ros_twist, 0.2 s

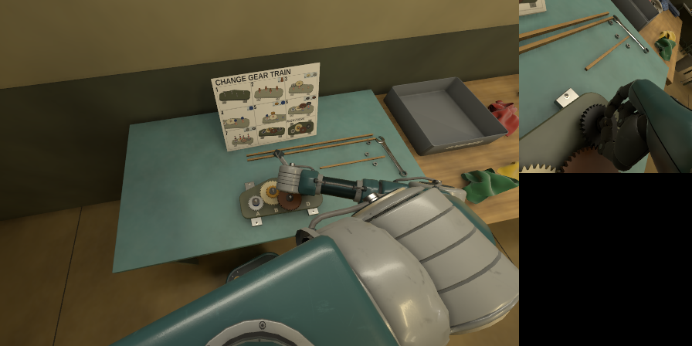R 297 -312 910, 0 0 -100, -1 -100 0, 4, tips 13 34 106, 18 62 108, 7 45 63, -10 42 56, -22 42 51. Base. Camera 109 -31 1614, 40 -19 -90, -43 -90 0

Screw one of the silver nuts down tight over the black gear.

twist: {linear: {x: 0.001, y: 0.000, z: 0.004}, angular: {x: 0.00, y: 0.00, z: 0.14}}
gripper: {position: 0.000}
thumb: {thumb_x: 0.000, thumb_y: 0.000, thumb_z: 0.000}
index: {index_x: 0.000, index_y: 0.000, index_z: 0.000}
middle: {middle_x: 0.000, middle_y: 0.000, middle_z: 0.000}
ring: {ring_x: 0.000, ring_y: 0.000, ring_z: 0.000}
little: {little_x: 0.000, little_y: 0.000, little_z: 0.000}
cmd_vel: {linear: {x: 0.000, y: 0.000}, angular: {z: 0.00}}
